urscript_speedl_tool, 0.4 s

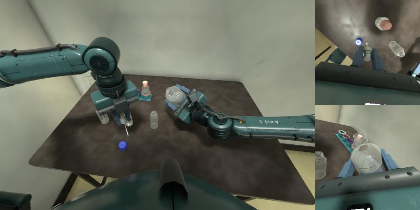R 64 321 380, -54 14 83, 60 -63 49, 64. L -113 318 253, 0 100 0, 84 0 54, 22. Base. Head 5 45. Camera 441, 0 71 71, 100 0 0

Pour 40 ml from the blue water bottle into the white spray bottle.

speedl(in_tool([0.009, -0.042, 0.013, -0.02, 0.05, -0.38]), a=5) # right
rq_move(129) # right
speedl(in_tool([0.000, 0.000, 0.000, 0.00, 0.00, 0.00]), a=5) # left
rq_move(254) # left
set_base([0.000, 0.000, 0.000])
set_head([0.00, 0.00])
